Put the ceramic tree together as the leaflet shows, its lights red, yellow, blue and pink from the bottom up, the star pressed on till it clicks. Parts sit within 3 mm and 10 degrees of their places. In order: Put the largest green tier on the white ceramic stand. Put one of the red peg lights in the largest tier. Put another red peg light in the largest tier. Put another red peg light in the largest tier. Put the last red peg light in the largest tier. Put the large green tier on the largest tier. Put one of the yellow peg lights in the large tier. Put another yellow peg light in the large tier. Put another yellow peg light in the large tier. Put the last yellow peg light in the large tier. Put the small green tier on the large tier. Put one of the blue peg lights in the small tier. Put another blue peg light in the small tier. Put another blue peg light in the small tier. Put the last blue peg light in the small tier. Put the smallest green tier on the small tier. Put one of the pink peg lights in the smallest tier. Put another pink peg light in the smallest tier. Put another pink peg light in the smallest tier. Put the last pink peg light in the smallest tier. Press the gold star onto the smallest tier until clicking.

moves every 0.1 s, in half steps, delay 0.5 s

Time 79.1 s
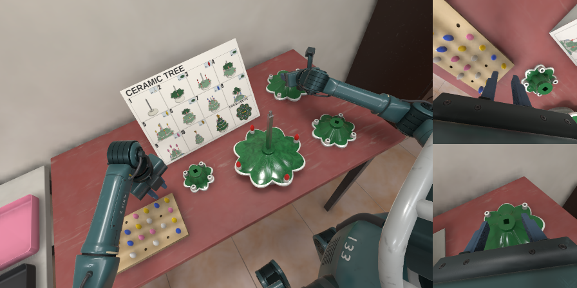C555 R546662438489553584599499514065e616649356 L424660317501600499556500583028e425613244

R499512509e498492503
hold
R501500503502502501500
hold
R500500500500500500460
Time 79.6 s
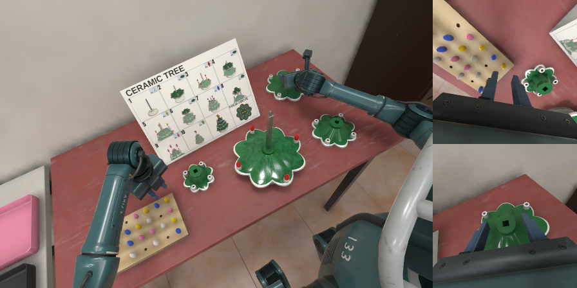C555 R545667441489553584599499514065e614650355 L424660317501600499556500583028e425613244

R500500500500500500460
R500500500500500500460
R500500500500500500460
R500500500500500500460
R500500500500500500490
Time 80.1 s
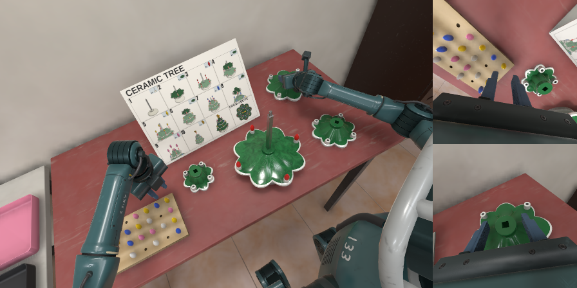C555 R545668443489552585599500513065e613649356 L424660317501600499556500583028e425613244

R500500500500500500490
R500500500500500500490
hold
hold
hold
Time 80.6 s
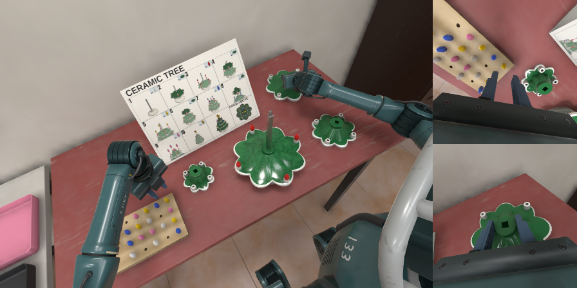C555 R545668443489552585599500513042e613649356 L424660317501600499556500583028e425613244

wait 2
R500496500
R500488500
R500474500
R500458500
R500444500
R501432498
R501418494
R504412486500498500500
R508408475500496500500
R515408463502496501500
R520414447502496501500
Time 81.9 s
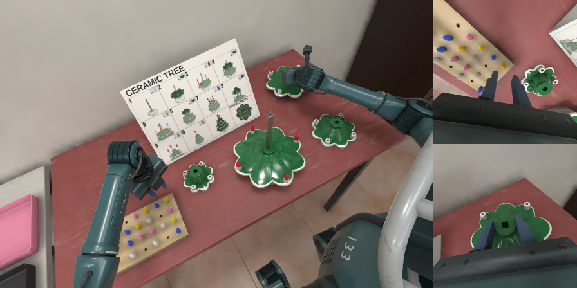C555 R545662443489553584599500513042e613647357 L424660317501600499556500583028e425613244

R522420436502494501500
R523424430500492500500
R525424431500492500500
R523424430500494500500
R518424427500494500500
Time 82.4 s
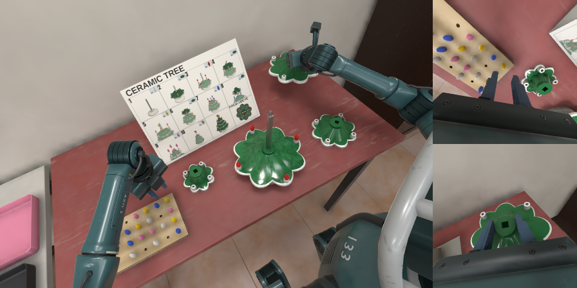C555 R547640438487553584599500515042e616638358 L424660317501600499556500583028e425613244

R511426423502492501500
R501430419502492501500
R491438420500494500500e494460503 Le500498500
R481448422500494500500e495446501
R475458425500494500500e493446500
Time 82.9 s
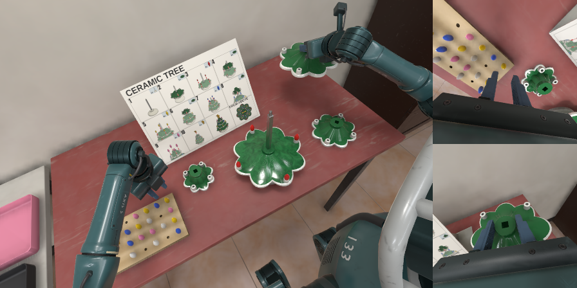C555 R553620420482553583598500521042e624631358 L424660317501600499556500583028e425613244

R470466429502494501500e487446499
R461474433502494501500e480444498
R455480434500496500500e477438496
R450486435500496500500e472436493
R447490436500496500500e468438491
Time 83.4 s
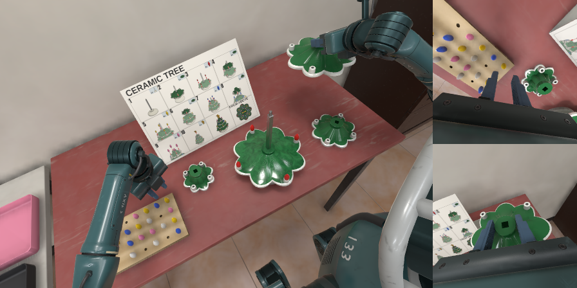C555 R553603400477553582596500527042e624621358 L424660317501600499556500583028e425613244

R444494437500496500500e465438489
R442496440500496500500e460438485
R441498442502496501500e458438480
R440500441502496501500e456436476
R440498441500496500500e453436470
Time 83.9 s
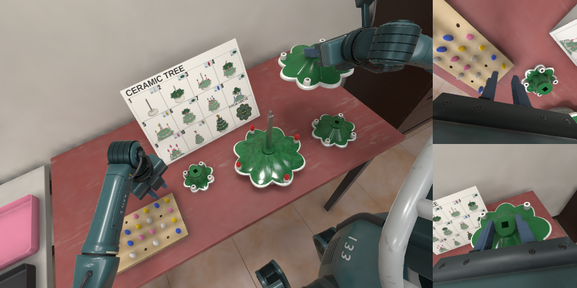C555 R543597382474552581595500531042e619606357 L424660317501600499556500583028e425613244

R441498442e450444470
R447498448500498500500e452450467
R451498453502496501500e456458472
R462498461e461474479
R470500468e467486485
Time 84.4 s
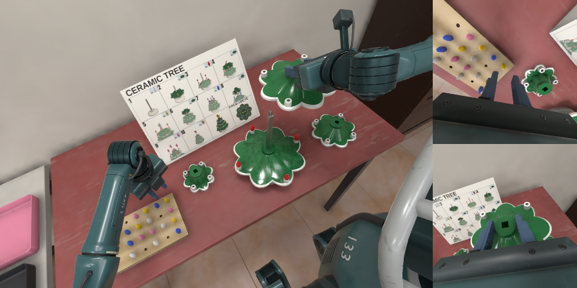C555 R527597367471552580594500534042e608590353 L424660317501600499556500583028e425613244

R480500479
R489498487
R495496492
hold
hold
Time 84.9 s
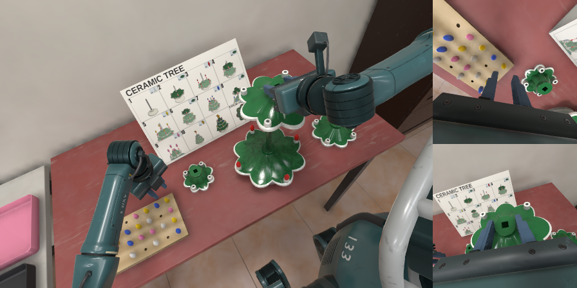C555 R514597354469552580593500537042e596578345 L424660317501600499556500583028e425612244

hold
R502504501500498500500
R502508504
R502514504
R500516500
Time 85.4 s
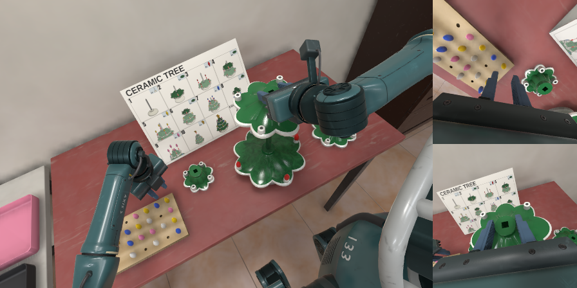C555 R511597351469552580593500537042e592577344 L424660317501600499556500583028e425613244

R499518497
R498516499
R500514500
R500512500
hold
hold
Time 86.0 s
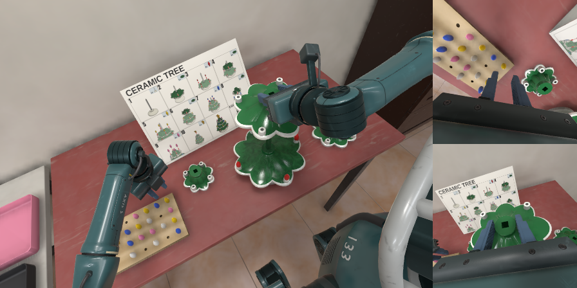C555 R511600351468552579593500537042e593578345 L424660317501600499556500583028e425613244

R501498498
hold
hold
R501500498
R501502498
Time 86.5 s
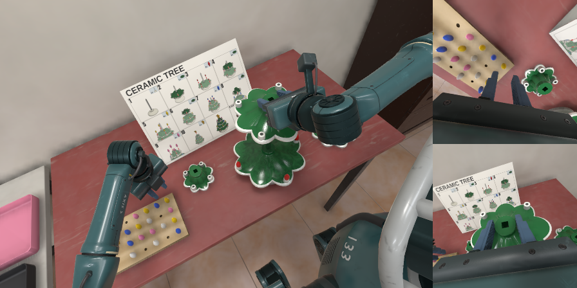C555 R511604351468552579593500538042e592580346 L424660317501600499556500583028e425613244

R501504498
R502504501
R502506501
R500506500
R499506497
R499504497
hold
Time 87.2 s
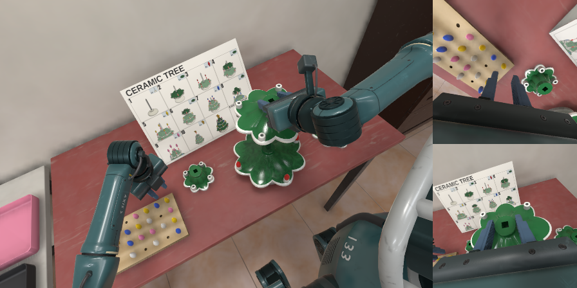C555 R511605351468552579593500538042e592580346 L424660317501600499556500583028e425613244

hold
hold
R501500498
R500504500
R500510500
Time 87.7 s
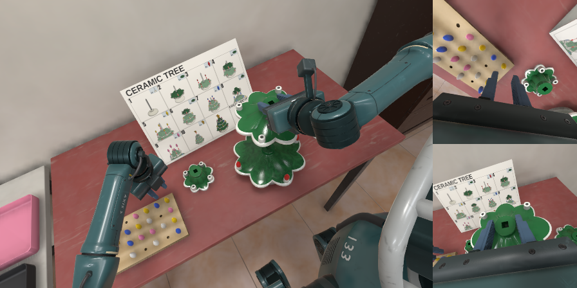C555 R511606351468552579593500538042e592581347 L424660317501600499556500583028e425613244

R500516500
R501522498
R501528498
R501532498
R501534498
R501534498
R501536498
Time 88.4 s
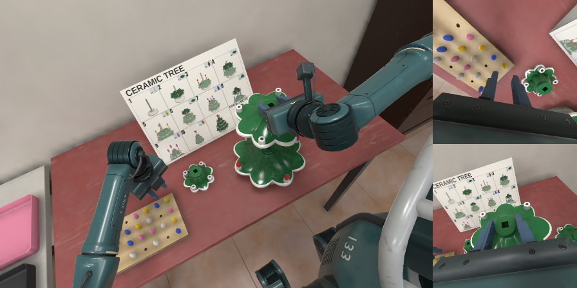C555 R511609351468552579593500538042e591582347 L424660317501600499556500583028e425613244

R500536500
R500534500
R500534500
R501534498
R501534498e494510503
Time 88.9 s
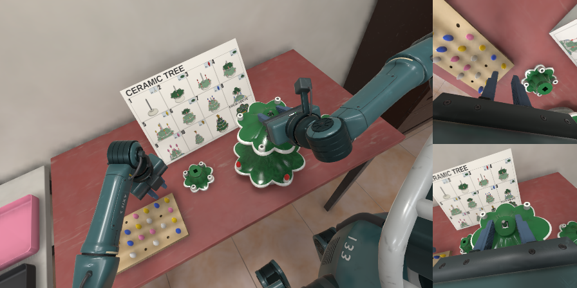C555 R511617351468552579593500538042e590585349 L424660317501600499556500583028e425613244

R500536500e494510503
R500534500e492512505
R500534500e491516507
R500532500e492516505
R500530500e492514505
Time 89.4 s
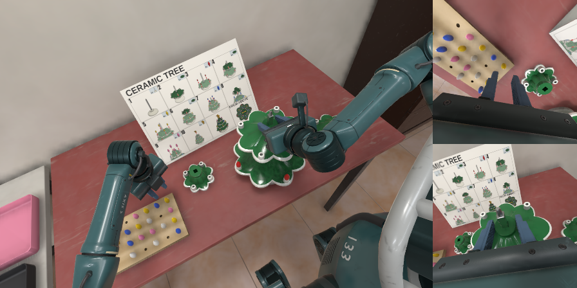C555 R511627351468552579593500538042e588590351 L424660317501600499556500583028e425613244

R500524500e494510503
R500520500
R498514499
R500508500
R500508500
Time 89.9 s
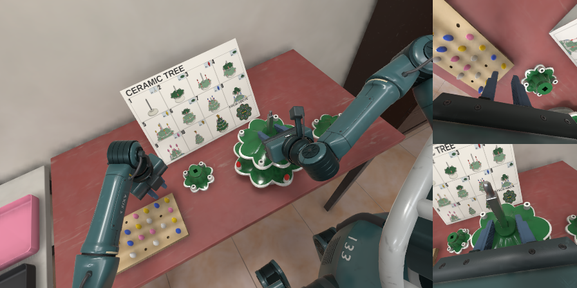C555 R511637351468552579593500538042e586593352 L424660317501600499556500583028e425613244

R500508500
R500506500
R500504500
hold
hold
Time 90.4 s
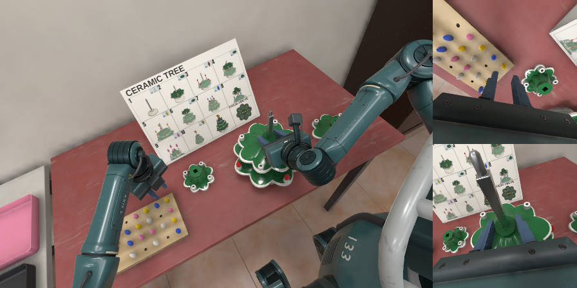C555 R511642351468552579593500538042e584596353 L424660317501600499556500583028e425613244

R500506500500500500515
R500506500500500500513
hold
hold
hold
hold
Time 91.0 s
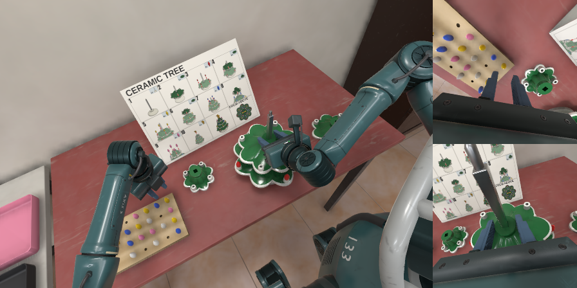C555 R511643351468552579593500538043e584596353 L424660317501600499556500583028e425613244

R503496495
R506492490
R511482478
R514474469
R519470465e500464484
R524470468e508450479
R537474485497500498500e532460489
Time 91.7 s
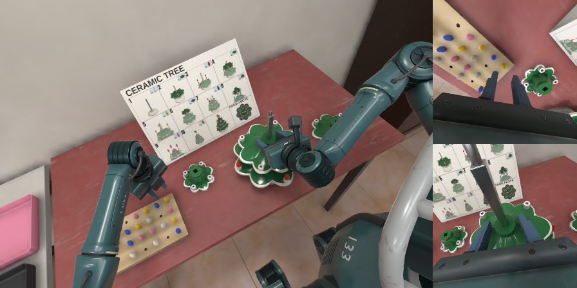C555 R511643351468552579593500538055e584597353 L424660317501600499556500583028e425613244

R551480507492500498500e561482506
R568484531492500498500e595498517
R576486545493496496510e618510516
R571490561493492496500e636524513
R561494573495488497500e641538505
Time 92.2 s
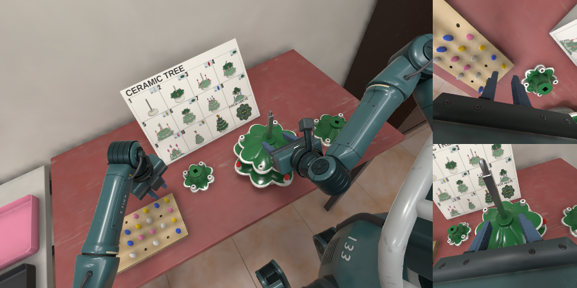C555 R515637343468552579593500538055e584590350 L424660317501600499556500583028e425613244

R552498584498484499500e639548494
R548500589500482500500e634556482
R551504583502480501500e622558470
R556508578502478501500e620562457 L500502500
R566512569503476502500e617562444 L500506500
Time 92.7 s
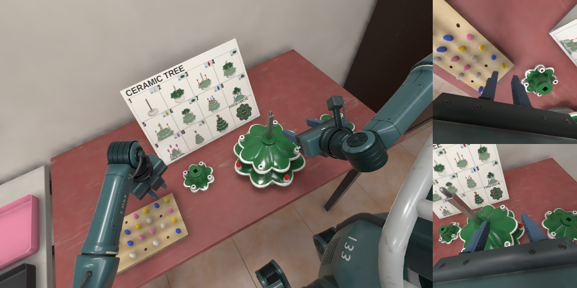C555 R532633352467558575591500541065e610590353 L424660317501600499556500583028e425613244

R573522557503474502500e610566432 L501516498
R580528545503472502500 L499532497
R584530536503474502500 L501546498
R579530531504474505500 L498556499
R568526526504476505500 L500552500
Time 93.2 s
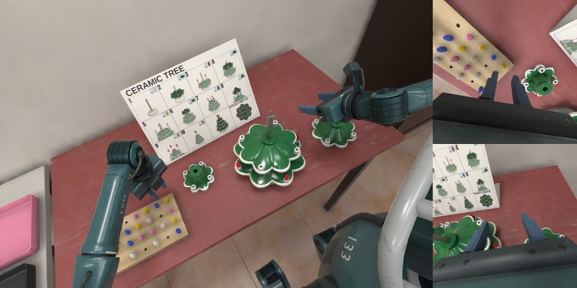C555 R545633373455558568583500556065e644604347 L424660317501600499556500583028e425613244

R558522523503482502500 L500546500
R546518516502486501500 L500536500
R531512511502490501500 L498528499
R519508507502494501500 L500520500
R510504503
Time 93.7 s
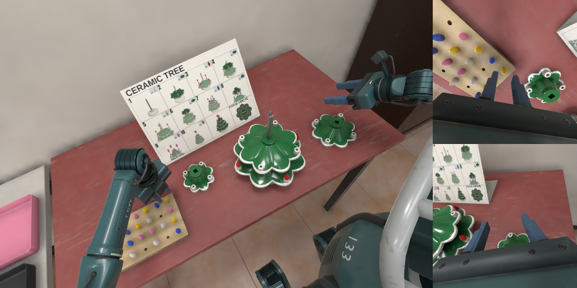C555 R565640385438555557568500574065e668620327 L424669316501600499557500582028e424616243

L500504500
hold
hold
hold
hold
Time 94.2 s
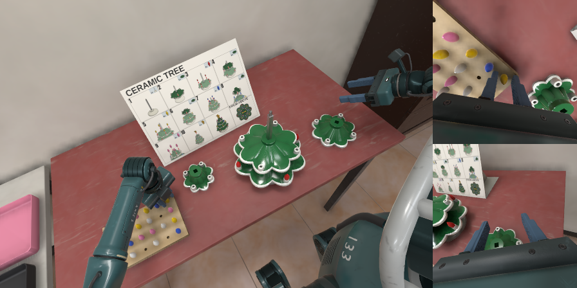C555 R576644389431552550559500581065e674624317 L424678316501600499556500583028e424619243

R498500499
hold
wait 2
L500500500500500500496
hold
L500500500500500500496
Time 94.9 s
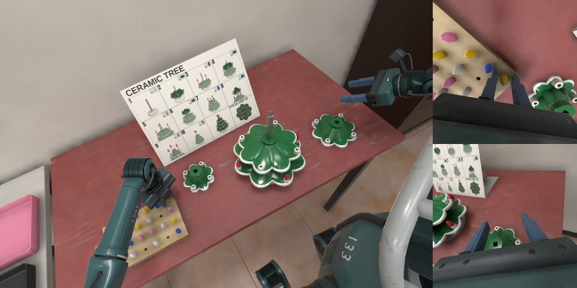C555 R576645389431552550559500581065e674624317 L424678316501600499556500583028e424619243

hold
L500500500500500500496
hold
L500500500500500500496
hold
L502500501500500500496
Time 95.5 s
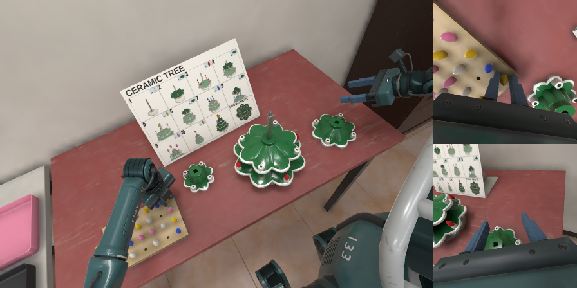C555 R576645389431552550559500581065e674624317 L424678316501600499556500583021e424619243

hold
L502500501500500500496
L502500501500500500505
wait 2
L502492501
L502484501
R500500500 L502472501e501484498
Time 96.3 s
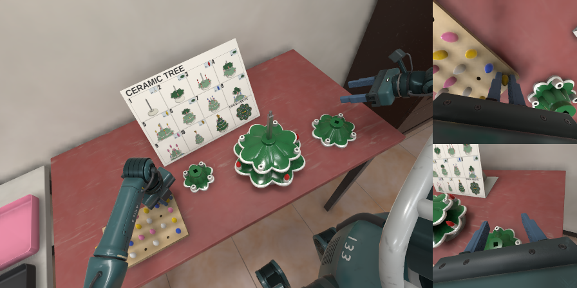C555 R576645389431552550559500581065e674624317 L424678316501600499556500583014e424619243

L502462501
L500448500
L498438499
L505424503
L519414511500498500500
L544426528
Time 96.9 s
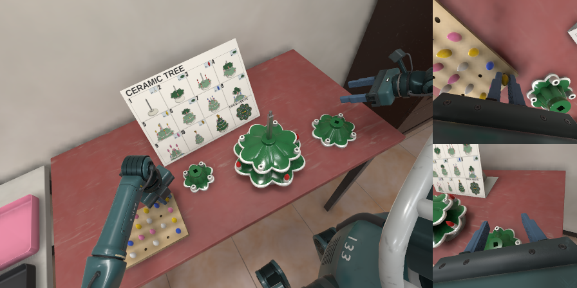C555 R576644389431552550559500581065e674624317 L424674316501600499556500583014e424617243

L569446545498496499500
L583464556498496499500e521470566
L585474560500496500500e526470566
L585478560500496500500
L587478561500494500500
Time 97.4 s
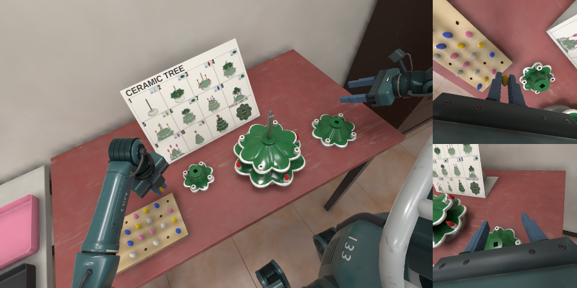C555 R576645389431552550559500581065e674624317 L427656318501600500556500583014e425612244

L587476561
L587476561503496499500
L584480559501496498500
L580484554501496498500
L570490543
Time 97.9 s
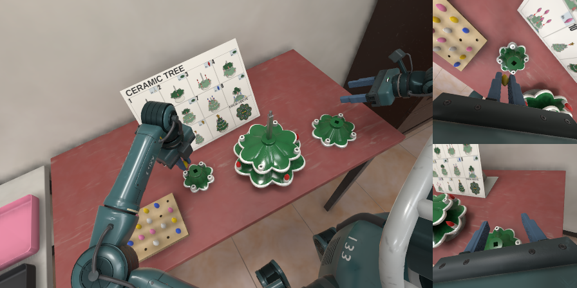C555 R576645389431552550559500581065e674624317 L449647333501600498553501585014e431604261

L561496531502498501500
L556504524
L553510520
L550512518
L546512516
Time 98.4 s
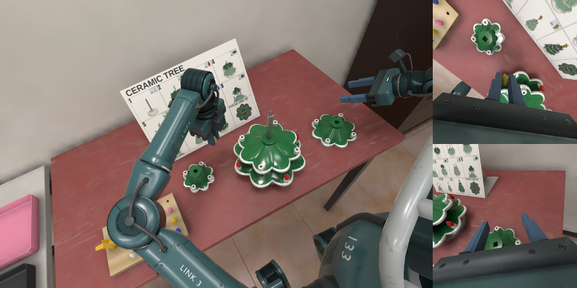C555 R576645390431552550559500581065e674624317 L471642348502600499549500587014e443600280

L536508510
L522506506
L510504503
hold
hold
